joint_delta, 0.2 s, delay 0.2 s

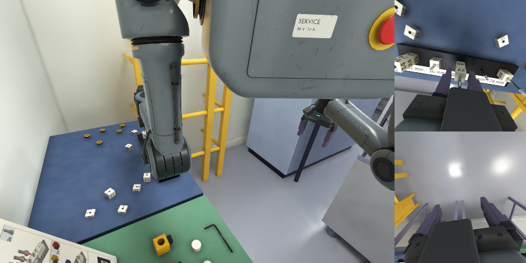R joints -20 8 5 125 32 -108 27, 300 -341 136, 0 0 -100, -87 -50 0, 94. L joints -7 -4 18 108 -11 -100 107, 376 331 83, 0 0 -100, 91 41 0, 40. Torso joints 607. Base. Camera -340 197 538, 86 -8 -50, -7 -100 3

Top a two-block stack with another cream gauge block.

R500501500501500499501500 L528482530552469426420500
